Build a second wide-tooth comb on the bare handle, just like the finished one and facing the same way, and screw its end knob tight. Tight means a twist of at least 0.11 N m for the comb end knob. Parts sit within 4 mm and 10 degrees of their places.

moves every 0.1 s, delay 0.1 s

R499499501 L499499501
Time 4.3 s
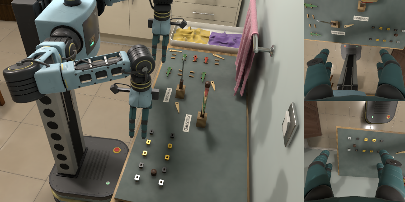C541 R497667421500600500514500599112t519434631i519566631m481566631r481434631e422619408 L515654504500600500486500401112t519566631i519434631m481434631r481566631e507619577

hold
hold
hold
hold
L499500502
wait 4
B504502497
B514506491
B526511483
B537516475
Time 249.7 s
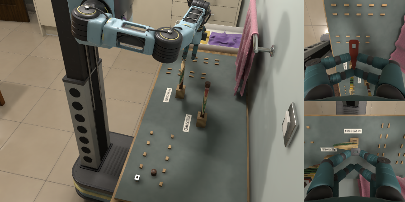C541 R549680533491600502523500597014t518486630i519516631m481507628r481492628e517626465 L557683577500600500597500476008t519511609i519487609m481495607r481506607e527620647

Rt500504499r500501500
Ri499493498
Ri499493498m500499500
R498499498t500506498i499492497m500498499r500502499 L498499498
hold
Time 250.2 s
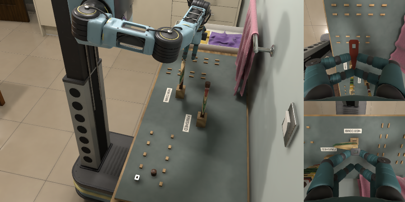C541 R549680533491600502523500597014t518486631i519517631m481507628r481492629e517626465 L557683577500600500597500476008t519511609i519487609m481495607r481506607e527620647

hold
Ri499493498m500499500r500501500
Ri499493498
Ri499493498
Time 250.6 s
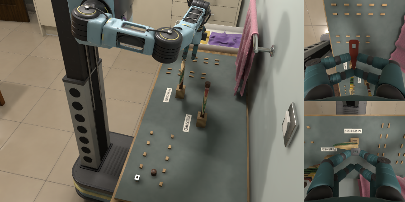C541 R549680533491600502523500597014t518486630i519517631m481507628r481492628e517626464 L556683577500600500597500476008t519511609i519487609m481495607r481506607e528620647

Rt500504499i499492498r500500499
R499500498501501503500i499493498m500501500r500499500
R500501497502502508500i499493498
R500501496503503510500
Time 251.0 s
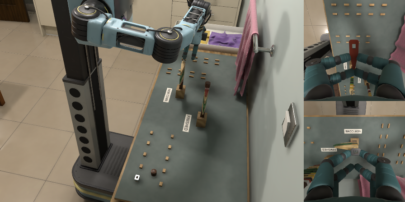C541 R549680533489599502523500597014t518486631i519517631m481507629r481492628e517626464 L556683577500600500597500476008t519511609i519487609m481495607r481506607e528620647

Rt500504499i499494499r500499501
R499501498m500501501
R498502499
R498504500t500503499i499494498r500499500
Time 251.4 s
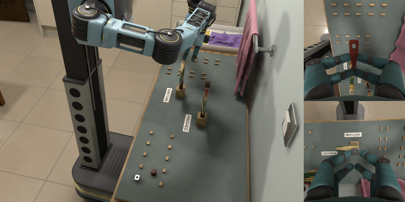C541 R549680532482598505525500597015t518486631i519517632m481508629r481491629e517627465 L556683577500600500597500476008t519511609i519487609m481495607r481506607e528620647

R498505499i499495498
R498506499i499495498
R498506499i499495498
R498505500i499495498m500501500
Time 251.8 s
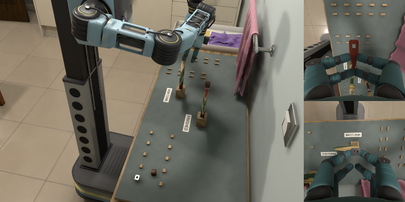C541 R548682532482598505525500597015t518486631i519517631m481509629r481490629e517628465 L556683577500600500597500476008t519511609i519487609m481495607r481506607e528620647

Ri499495498
Ri499494498
Ri499494498
hold
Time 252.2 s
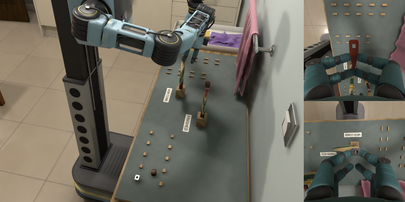C541 R548683532482598505525500597015t518486631i519517631m481510630r481490629e516629465 L556683577500600500597500476008t519511609i519487609m481495607r481506607e528620647

hold
R499500498
R499501498
R499503498
